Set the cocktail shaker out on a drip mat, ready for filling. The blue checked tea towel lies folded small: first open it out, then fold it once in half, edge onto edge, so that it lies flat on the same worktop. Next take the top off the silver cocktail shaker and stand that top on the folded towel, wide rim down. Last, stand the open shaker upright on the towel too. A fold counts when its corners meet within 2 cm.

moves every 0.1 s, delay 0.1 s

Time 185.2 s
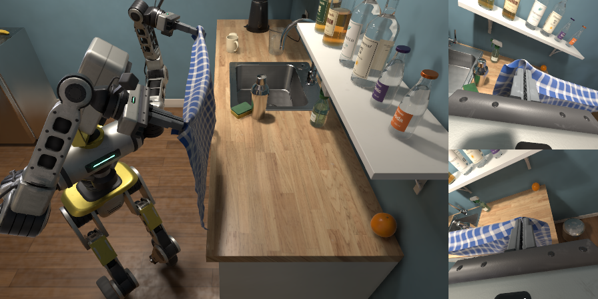C543 R481603382585550517510517402002e400630341 L480602517594526480485480403003e431659542

hold
hold
hold
hold
hold
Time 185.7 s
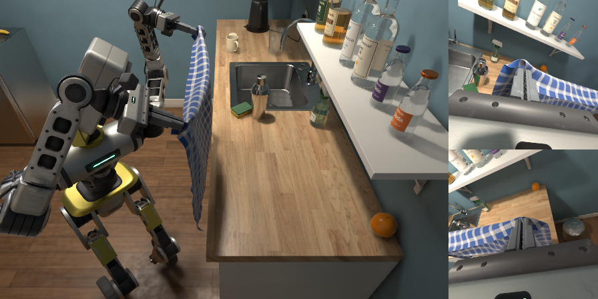C543 R481603382585550517510517402002e400630341 L480602517594526480485480403003e431659542

hold
hold
hold
hold
hold
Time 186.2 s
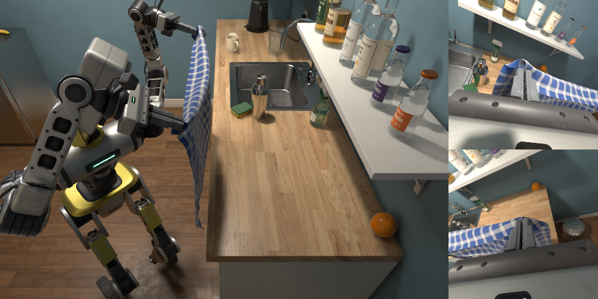C543 R481603382585550517510517402002e400630341 L480602517594526480485480403003e431659542

hold
hold
hold
hold
hold
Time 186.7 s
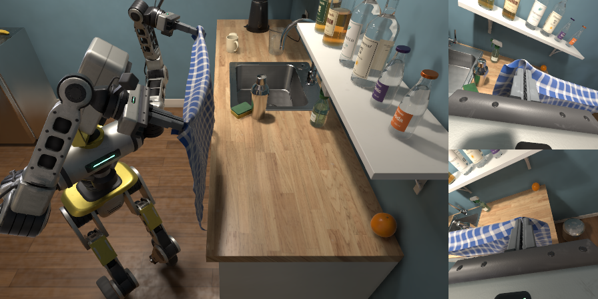C543 R481603382585550517510517402002e400630341 L480602517594526480485480403003e431659542

hold
hold
hold
hold
hold
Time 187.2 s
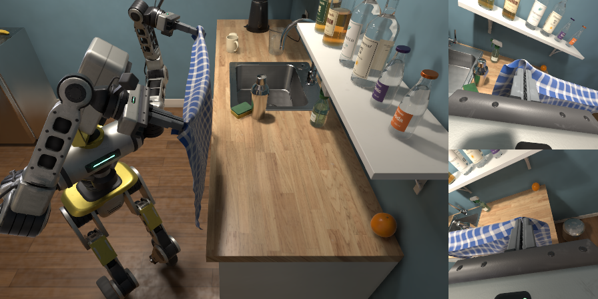C543 R481603382585550517510517402002e400630341 L480602517594526480485480403003e431659542

hold
hold
hold
hold
hold
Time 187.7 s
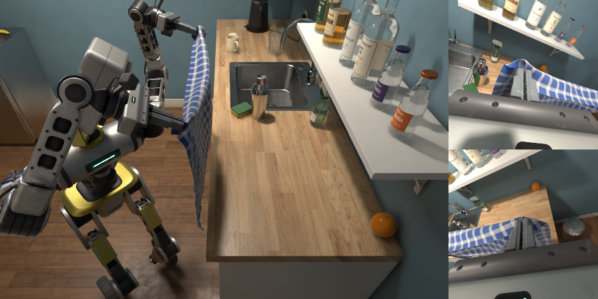C543 R481603382585550517510517402002e400630341 L480602517594526480485480403003e431659542

hold
hold
hold
hold
hold
hold
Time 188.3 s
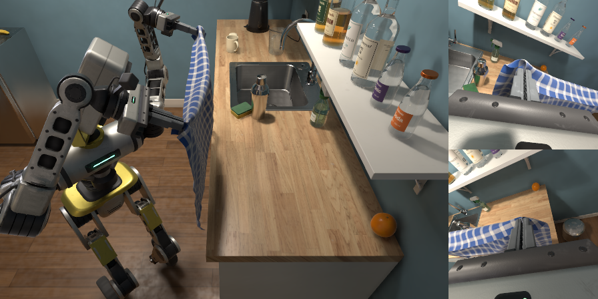C543 R481603382585550517510517402002e400630341 L480602517594526480485480403003e431659542

hold
hold
hold
hold
hold
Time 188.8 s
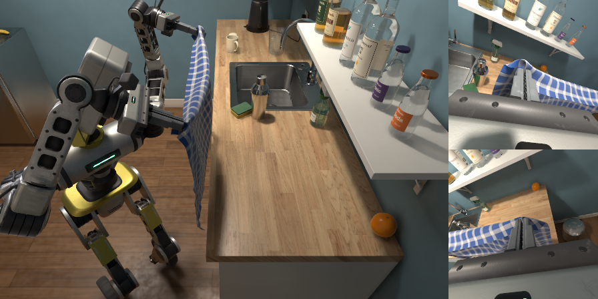C543 R481603382585550517510517402002e400630341 L480602517594526480485480403003e431659542

hold
R499513500 L499513500499500497500
R497527500 L498527500499500493500
R497537499e500527483 L498536500499499491500
R498540499 L500540500499499491500e521554495
R504542499 L505541500499499490500e524558489
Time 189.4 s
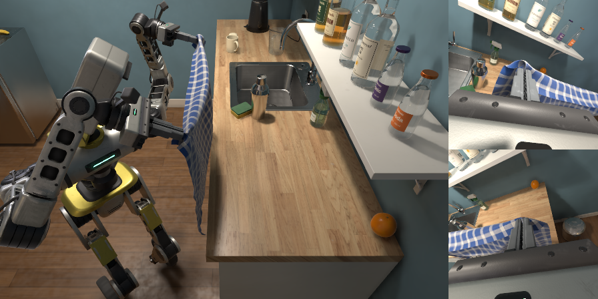C543 R480616382585550517510517402002e399640334 L479616517597514481484480403003e439678542

R511540499 L512539499499499490500e525557483
R523538499 L524537499498496498500
R532534499 L534535500496492506500
R540529500 L540530501495490510500
R544524501 L544525501495489510500
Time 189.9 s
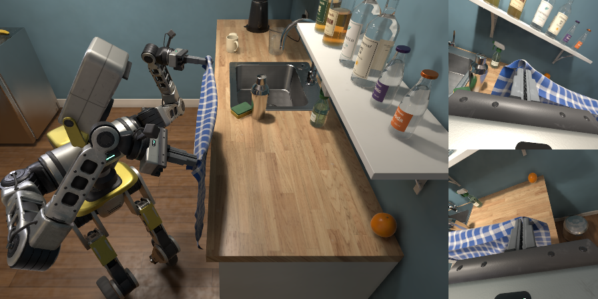C543 R493636382585551517510517402002e404652333 L493635517599512490493476403003e446699535

R545522500 L546522502496489510500
R545521499501499499500 L547520502496490510500
R544518500502499493500 L546517501495494511500
R544515500504500486500 L545515501495498511500
R542512500505500480500 L544513501495501512500e517482504
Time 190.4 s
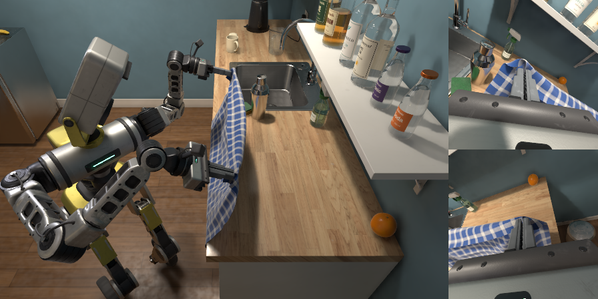C543 R517646382589542519512519403002e414660341 L518645517595531500510469406003e447695537

R541509499505500477500 L544512501495502513500e522479503
R539507500505500476500 L542510501495502513500e523477502
R535505500505500477500 L540508501495502512500e522478501
R529504500504500484500 L535505501496502508500e519483499
R525504500 L530503501497501503500e514490498
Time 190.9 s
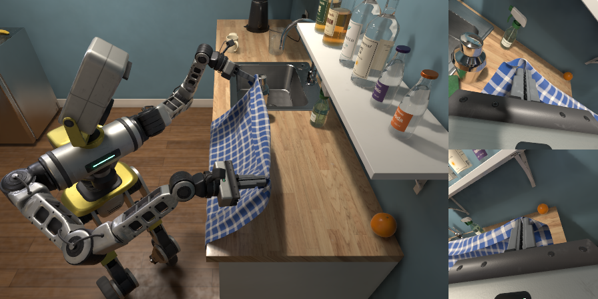C543 R536650382597505522520521404002e419675348 L539650517586550492513464408003e459685537

R524503500 L527502502497501500500e510493498
R524502500 L527502501498501500500e512493497
R523501500 L526501500498501500500
R520501500 L523500500498501500500
R512500499 L514500501
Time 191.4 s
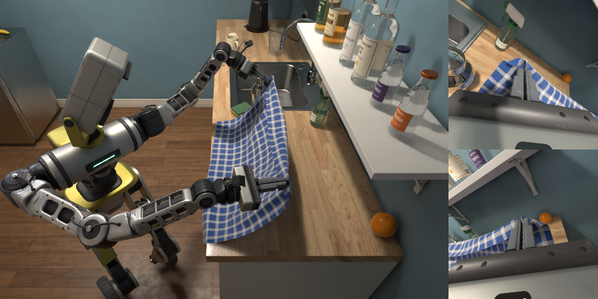C543 R548652382598504522520521404002e426668359 L552651517586550489512460409003e465681536

L505500501
hold
hold
R500500500 L500500500
hold
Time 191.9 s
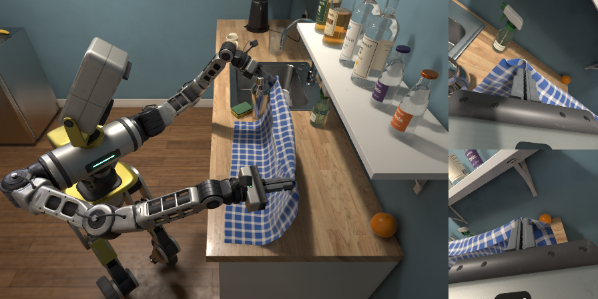C543 R550652382598504522520521404002e426667361 L555651517586550488511460409003e465681536

R500500500
hold
hold
hold
hold
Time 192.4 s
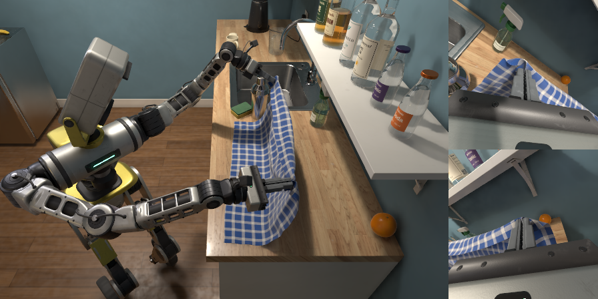C543 R550652382598504521520521404002e427667361 L555651517586550488511460409003e465681536

hold
hold
hold
hold
hold
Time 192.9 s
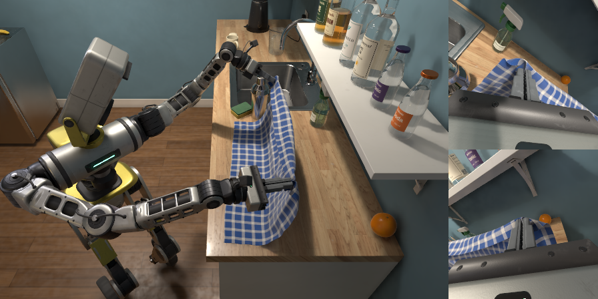C543 R550652382598504522520521404002e427667361 L555651517586550488511460409003e465681536

hold
hold
R498512503495503505500 L503511503511500501500
R497525505490507510500 L506522505522500502500
R495531505487510513500 L505529507529500502500
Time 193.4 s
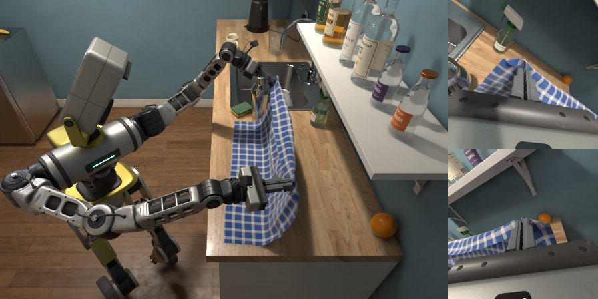C543 R549655383598510518516517403002e426667360 L555654518585552494511470405003e464680536

R492532505486511515500 L501531507529500503500e487500505
R486533505490509518500 L494533506518501506500
R482534505495506520500 L487534505505501510500
R479533504498504521500 L481534504499500512500
R478531504499503520500 L478533503498500512500e484508503
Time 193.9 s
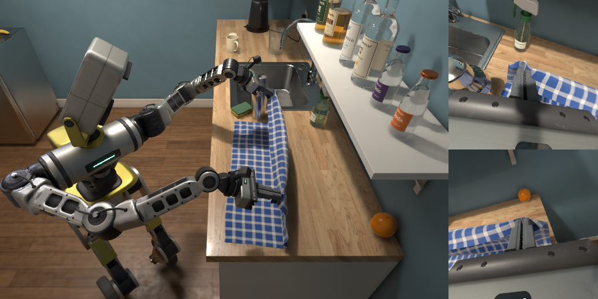C543 R541674385590544499498502400002e426666361 L552673521577562510511502401003e456681539

R477531503499503520500 L478532503497501512500
R477531503499504520500 L478532504497501512500
R478530504500503519500 L478531504498501512500
R479528504501501518500 L479529503499502511500e487505501
R480528503501500518500 L480528503499503511500
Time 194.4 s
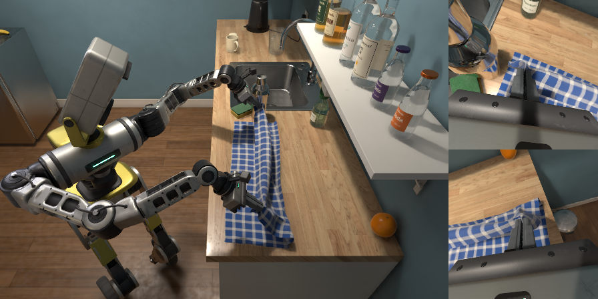C543 R531689387571570495493500400002e427665362 L541688523564576506510500400003e447684540

R480528503501500518500 L480528503499503511500
R480528503501500517500 L479528504499503512500
R480527503501500517500 L480527503500503511500e490503500
R481525503501501516500 L482525503500503510500
R484521503501501513500 L484522503499503509500
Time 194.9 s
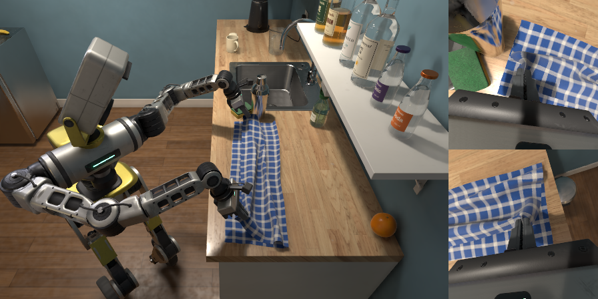C543 R520703388546589497493500400002e428667366 L530703524548588502504500400003e441686541

R490513501501500508500 L490513502500502506500
L496504501
hold
hold
hold
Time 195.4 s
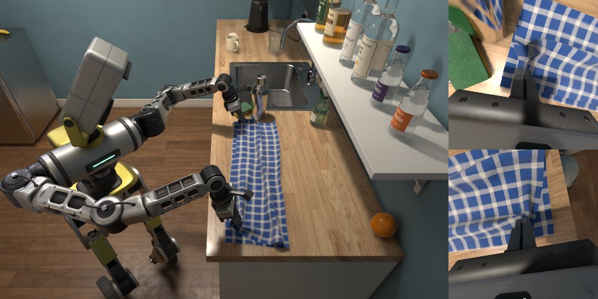C543 R516708389537593498493500400002e429668367 L527708525542591501502500400003e439686541

hold
R504486499499500494500 L504486499500499497500
R507471498498500487500 L507471497501498494500e509498500
R509460497498500482500 L509460496502497492500
R511456497499500480500 L511456496502496491500
R514455497499500479500 L513455496501496490500
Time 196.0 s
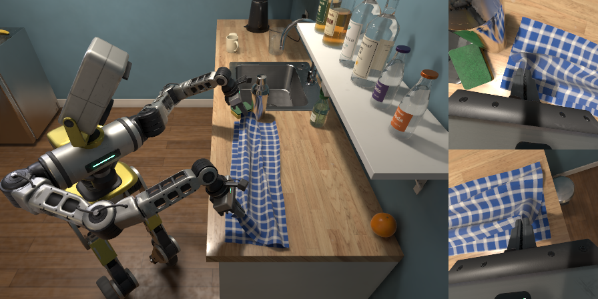C543 R521690388561579496493500400002e426664359 L531690524553585505507502400003e444683541

R517456496499500478500 L517456496502495489500e520491499
R524460496499499476500 L524459496503495488500e525491497
R531465496499499475500 L532464496504495487500e526489496
R536472496499499474500 L539471496505495486500e526488495
R539478496499499474500 L543477496506494486500e525491494
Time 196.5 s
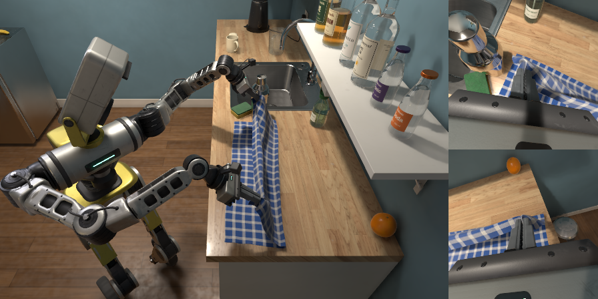C543 R534673386587550495494501400002e424663356 L545672522568572514515505401003e457677539

R541482496499498474500 L545480496506494486500
R539485496499498476500 L543482496505495486500
R527495498500498483500 L531493497504496491500
R516504499500499490500 L518503498503497495500
R511509500500500494500e505502511 L512508499503497497500
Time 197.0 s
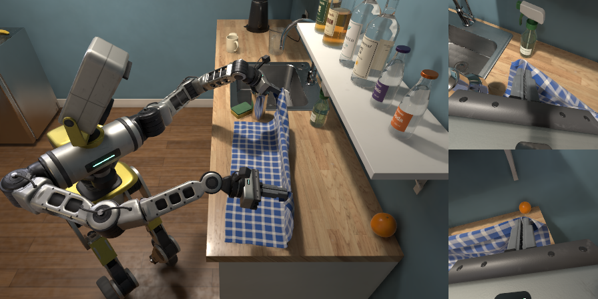C543 R550668385599517498498502400002e428669365 L563666520578557526525509404003e467673536

R510510500500500496500e503486509 L511509499502497498500e503500499
R505517499500500500500e501485504 L505518500501497501500e500501500
R498526498500501506500 L497527501500498503500
R488530500500502513500 L486531502499499505500
R480529501500502519500 L477529502497501507500
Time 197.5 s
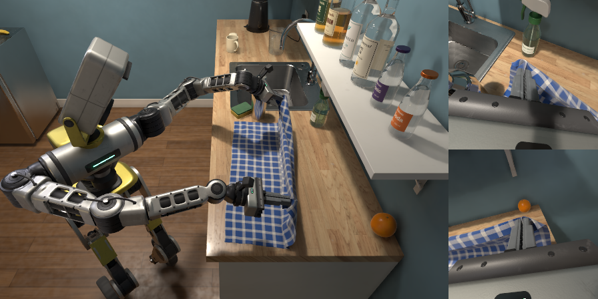C543 R551678385597522497497502400002e428665366 L564677520576558530529511405003e464673537

R475526502500502522500 L472527503496503507500
R474526503500502523500 L471526503496503508500e475511507
R474526503500502523500 L471526503496503508500
R473526503501501523500 L472526503496504509500
R473524503501501522500 L472526503496505511500
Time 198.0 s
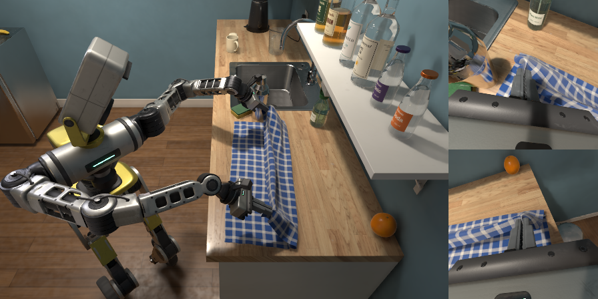C543 R537692386581559495493500400002e426659361 L548691521568570521522508403003e451678541

R473524504501500522500 L472525503496507513500
R474525504502500522500 L472525504496508514500e481505502
R473525503502501522500 L471525504495507514500e483506501
R473524503501501522500 L472525504495507514500e484504501
R473523504501500521500 L472524504496507514500e485502501
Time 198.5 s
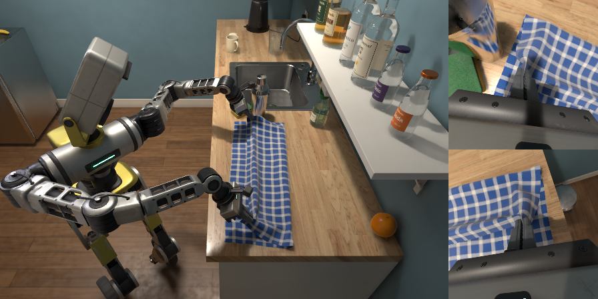C543 R522706388548588496493499400002e427660364 L532706523549587505506502400003e440680542

R477520503501500516500 L476521503497506510500
R482517501501500509500 L481517502498503506500
R485515501500500504500 L485514501
R487513501 L488513501
R492508500 L492508501
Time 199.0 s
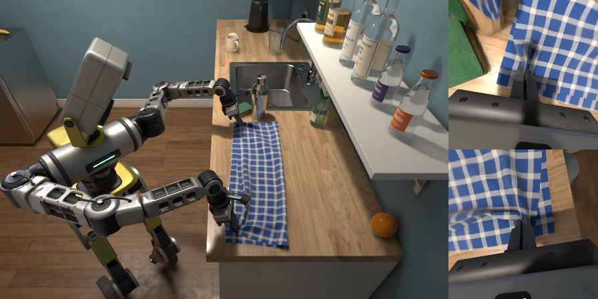C543 R513715389537593497493499400002e427663362 L523714524542591501502500400003e433681542

L497503500
R500501500
hold
hold
R499492499500500502500 L499493501
R498484498500500503500 L498486502
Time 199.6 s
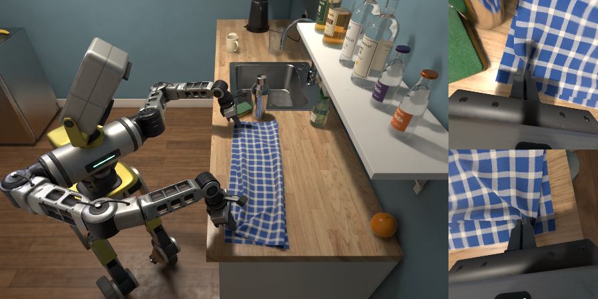C543 R512714388536593497493500400002e426662361 L523714524542591501502500400003e432681542

R497480497500500504500 L498482502500501500500e503498500
R497480497501500504500 L498482502
R498481498501500504500 L498483501
R498483498500500504500 L498486501
R498490499 L499491501
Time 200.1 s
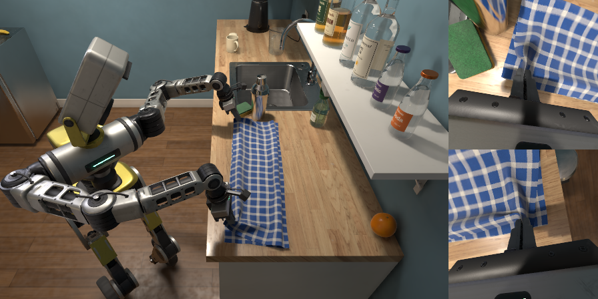C543 R511704387529596498494500400002e427657364 L521705525542591501501500400003e432679542

hold
R500500499
hold
hold
hold
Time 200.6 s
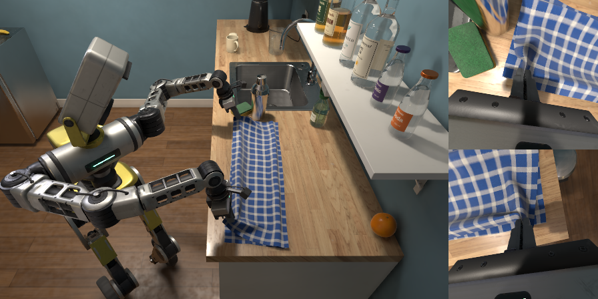C543 R511703387529596498494500400002e427657365 L521704525542591501501500400003e433679542

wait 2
R496505497 L499504504
R493510496 L498508507
R494514496 L498512505
R498515498 L499514503
R501514499 L501513501
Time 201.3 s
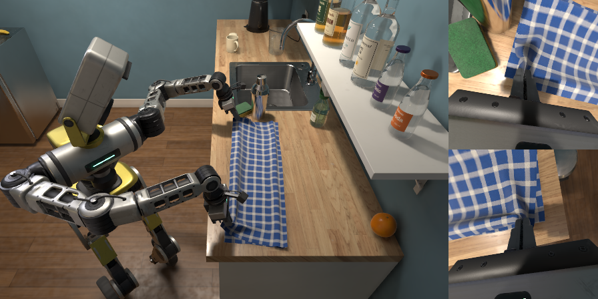C543 R509709386529596498494500400002e426659361 L521709527542591500501500400003e430680542

R503512499 L502510501
R504510498 L502509501
R505510498 L502508501e501505499
R506509498 L502508500e502505499
R505508498 L503508501e501502500
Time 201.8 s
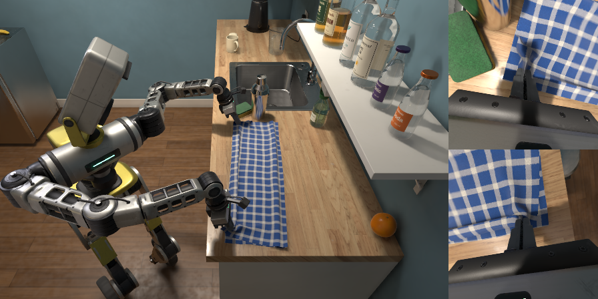C543 R511714386529596498494500400002e427662363 L522714527542591500501500400003e430682541

R503506499 L502505501e501501500
hold
hold
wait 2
R497502500 L500502500
R495504500500501500512 L500504501500500500511
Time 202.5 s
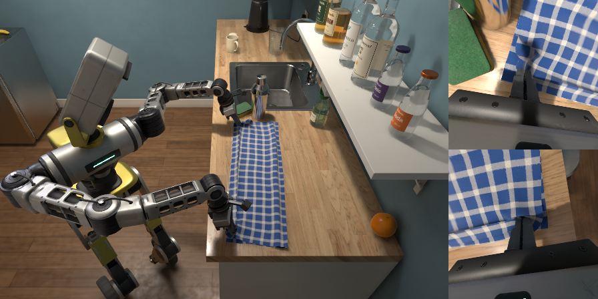C543 R511715386529596498494500400002e427663363 L522715527542591500501500400003e430682541

R496504497 L501503504
R498503494500500500518 L501502506500500500511
R499503492 L501501507
R499503493500500501512 L501501507500500501509
R500503493 L501502506
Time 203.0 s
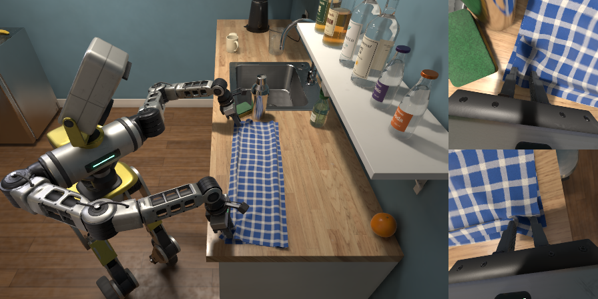C543 R510716383529596498493500400040e426663360 L522715530542591500501500400033e430682541

R500503493 L501501505
L500501504
R500502497 L500500502
R500495498 L500494500
R500488498 L500486500
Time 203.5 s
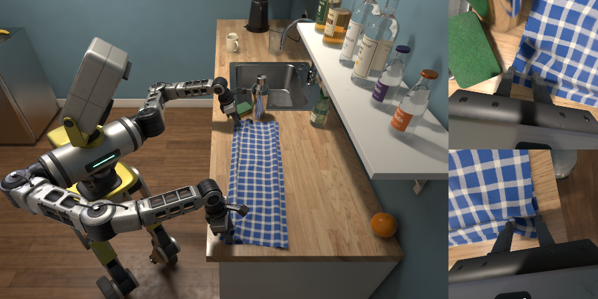C543 R510714381528596498493500400040e426663359 L522714531542591500501500400033e430682541

R498481502500500499500 L499481497e503497501
R495478505500499497500 L498479495
R490475509499499494500 L496476490
R485473512499500493500 L493474485
R485475512500500493500 L493476486
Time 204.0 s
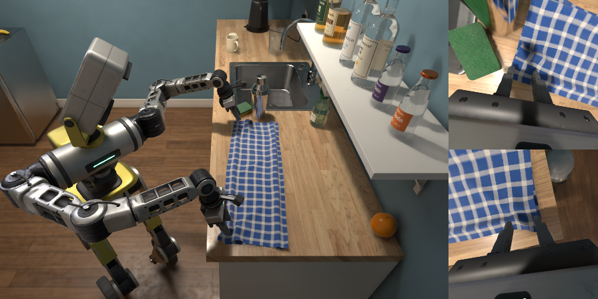C543 R505702385537593497493499400040e422656354 L520701526542591501501500400033e432678542

R489481509500500495500 L495482489
R495490504 L497490494
R498497502500500499500 L499497498500500500500
L500500500
hold
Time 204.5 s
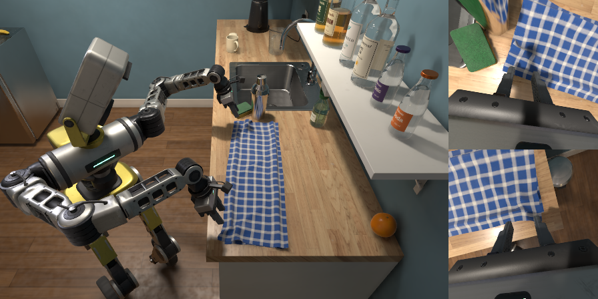C543 R503698387541591497493500400040e419653350 L519698524542591501501500400033e432676542

R501502498500500499460 L501500498500500500497
R502508493499500492500 L505498487500501500500e511501500
R503516488499500484500 L509495473500502500500
R504521486499500478500 L514492457501504501500
R504521486499500477500 L518491445501505502500e546487497
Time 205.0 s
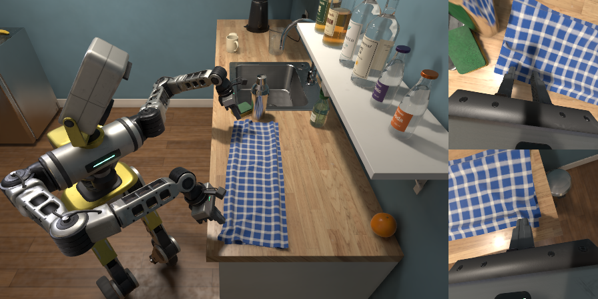C543 R504703382558581495493500400000e414657342 L523696514541591500498500400030e440674543

R502519491499499485500 L520492438500505502500e553487493
R501517495 L519493436500505501500e555488488
R500515498500500499500 L516496435500505501500e556489482
R500514499 L514498434500506501500
R500509500 L511500433500506501500
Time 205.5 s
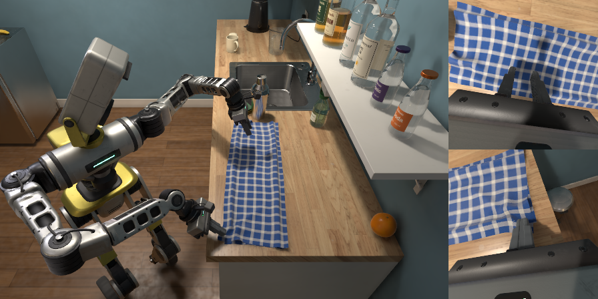C543 R504712380569572495493500400000e411663337 L532693480539592497489501401030e470668535

L509503433500506501500
L509504433500505501500
L508505433499505501500
L508505432499506501500
L508504433500506501500
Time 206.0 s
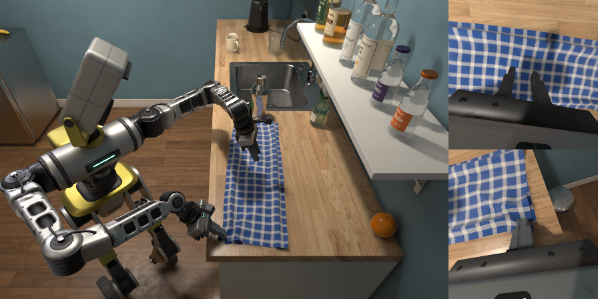C543 R504713380569573495493500400000e411664338 L537695444536593493479501402030e496665513

L508504433500506501500e532498444
L508505433500506501500e526497443
L508505433499506501500e521497441
L507505433499505500500e515498441
L505507439499504500500e509498447
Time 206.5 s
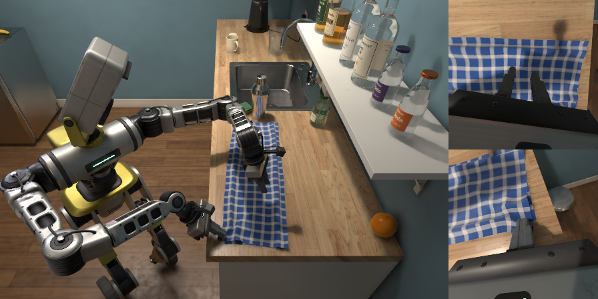C543 R504713380569573495493500400000e411663338 L541698405532594490469500405030e509664482

L502510447500503500500
L499514454500502500500
L497517459
L497516467
L497513474
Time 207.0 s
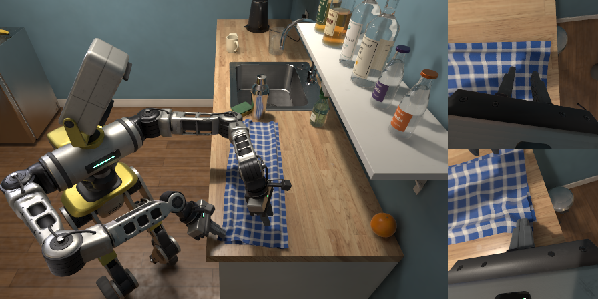C543 R504713380569573495493500400000e411664338 L540705383532594489467500406030e510666460

L499507485
hold
hold
hold
R500501500
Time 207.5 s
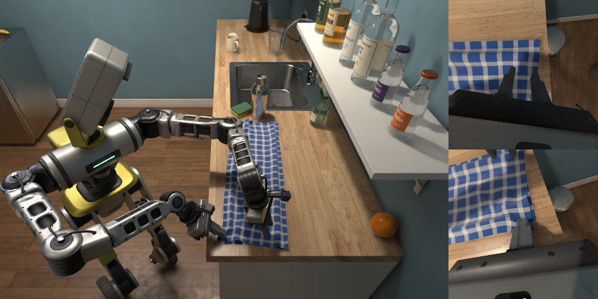C543 R504713380569573495493500400000e411664338 L540707380532594489466500406030e509667456

R500505500
R500509500
R500510500
R499509500
R499508500
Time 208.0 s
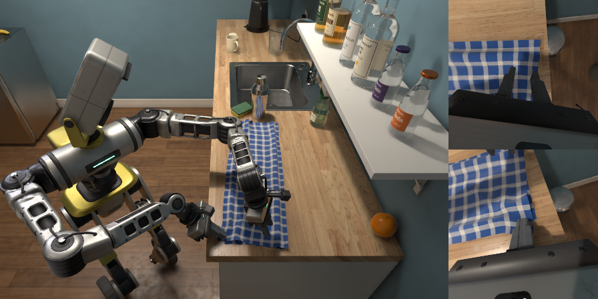C543 R504715380570571495493500400000e411665337 L540706380532594489466500406030e510667456

R500506500
hold
R500505499
R501504499500500501500
R503504498
R505504497
